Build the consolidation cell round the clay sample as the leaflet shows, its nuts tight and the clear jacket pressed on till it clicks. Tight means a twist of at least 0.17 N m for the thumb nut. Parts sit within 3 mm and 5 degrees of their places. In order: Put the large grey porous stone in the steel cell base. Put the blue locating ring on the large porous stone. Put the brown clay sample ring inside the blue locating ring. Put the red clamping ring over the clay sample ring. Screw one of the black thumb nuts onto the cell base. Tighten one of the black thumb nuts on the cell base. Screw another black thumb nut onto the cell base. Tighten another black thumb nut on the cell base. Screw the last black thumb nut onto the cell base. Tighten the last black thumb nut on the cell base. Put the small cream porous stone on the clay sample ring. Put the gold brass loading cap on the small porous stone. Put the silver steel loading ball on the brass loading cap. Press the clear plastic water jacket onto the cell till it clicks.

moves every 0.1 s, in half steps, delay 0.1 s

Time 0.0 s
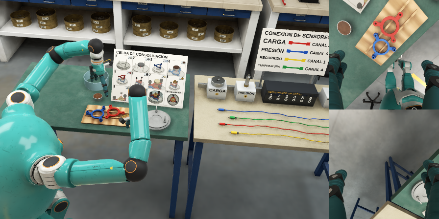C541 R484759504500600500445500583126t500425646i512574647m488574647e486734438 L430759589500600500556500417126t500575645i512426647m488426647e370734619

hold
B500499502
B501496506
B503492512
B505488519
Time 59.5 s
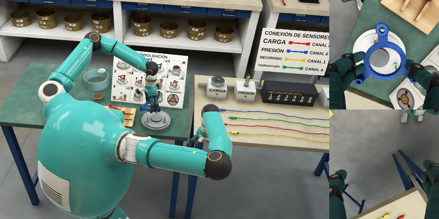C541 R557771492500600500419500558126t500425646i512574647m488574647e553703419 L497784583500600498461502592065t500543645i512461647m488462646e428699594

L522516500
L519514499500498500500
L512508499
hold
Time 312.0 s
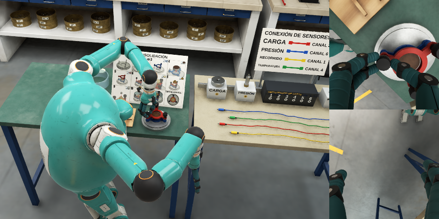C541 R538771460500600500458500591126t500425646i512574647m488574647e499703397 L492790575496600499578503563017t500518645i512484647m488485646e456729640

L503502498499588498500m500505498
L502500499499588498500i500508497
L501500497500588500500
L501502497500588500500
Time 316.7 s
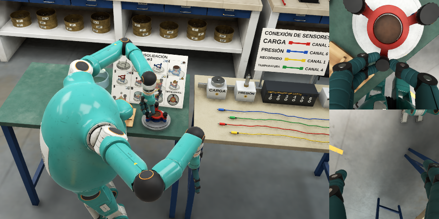C541 R539771460500600500458500591126t500425646i512574647m488574647e499703397 L492791575498600503558504419014t500516644i512485646m488484646e458729639

L498498501500504500500
L498498501500504500500
L498498501500504500500
L498498501500504500500
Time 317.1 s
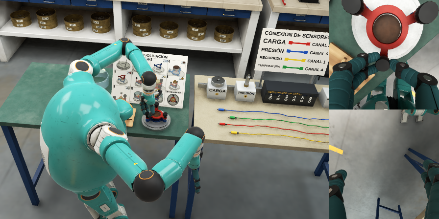C541 R539771460500600500458500591126t500425646i512574647m488574647e499703397 L492791575498600503556504417014t500516644i512485646m488484646e457729639

L498498501500504500500
L498498501500504500500
L498498501500504500500
L498498501500504500500
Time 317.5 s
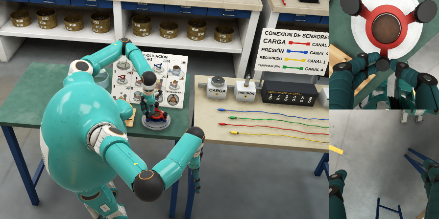C541 R539771460500600500458500591126t500425646i512574647m488574647e499703397 L492791575498600503554504416014t500516644i512485646m488484646e457729639

L497498499500508500500
L497500499500510500500
L497500499500510500500
L497500499500510500500
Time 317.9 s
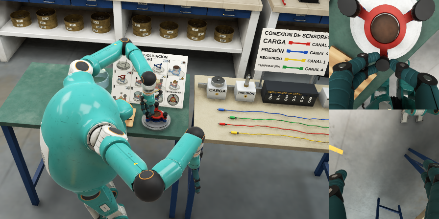C541 R539771460500600500458500591126t500425646i512574647m488574647e499703397 L492791575499600503551504414014t500516644i512485646m488484646e458729639

L497500499500510500500
L497500499500510500500
L497500499500512500500
L497500499500512500500
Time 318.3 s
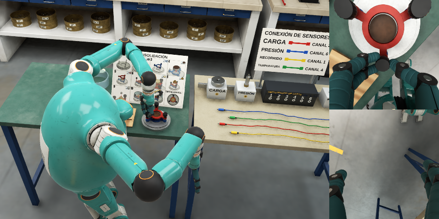C541 R539771460500600500458500591126t500425646i512574647m488574647e499703397 L492791574499600504545504411014t500516644i512485646m488484646e458729639

L497500499500510500500
L497500499500510500500
L497500499498510501500
L497500499498510501500
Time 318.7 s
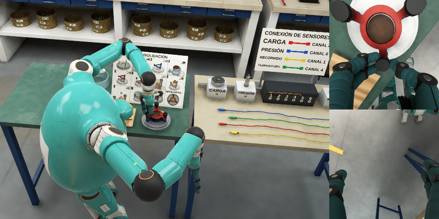C541 R539771460500600500458500591126t500425646i512574647m488574647e499703397 L492791574500600504538504408014t500516644i512485646m488484646e458729639

L497500499500512500500
L497500499500512500500
L498500501500510500500
L498500501500510500500
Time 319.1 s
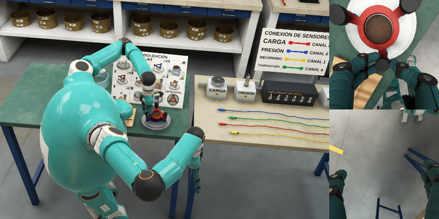C541 R539771460500600500458500591126t500425646i512574647m488574647e499703397 L492791574500600504532503405014t500516644i512485646m488484646e457729639

L500500500500510500500
L500498500500510500500
L500498500500508500500
L500500500500506500500
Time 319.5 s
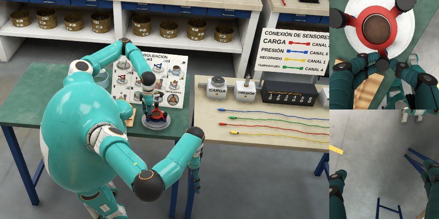C541 R539771460500600500458500591126t500425646i512574647m488574647e499703397 L492791574500600504526504403014t500516644i512485646m488484646e457729639

L498500501500506500500
hold
L500500500500504500500
L500500500500506500500
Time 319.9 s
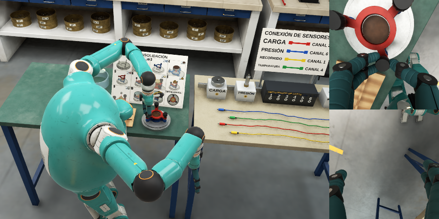C541 R539771460500600500458500591126t500425646i512574647m488574647e499703397 L492791574500600504523504403014t500516644i512485646m488484646e457729639

hold
L500500500500504500500
L498500501500504500500
L498500501500506500500
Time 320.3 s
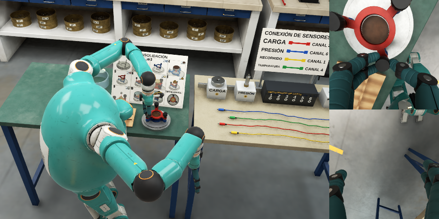C541 R539771460500600500458500591126t500425646i512574647m488574647e499703397 L492791574500600504520504402014t500516644i512485646m488484646e458729639

hold
L500500500498504501500
L498500501498508501500
L498500501500510500500
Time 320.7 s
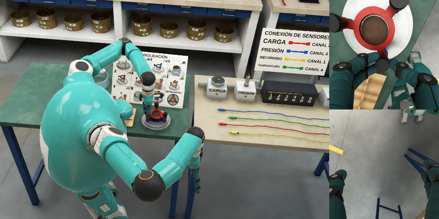C541 R539771460500600500458500591126t500425646i512574647m488574647e499703397 L492791574500600504518504402014t500516644i512485646m488484646e457729639

L497500499500510500500
L498500501500512500500
L500500500500512500500
L500500500500510500500
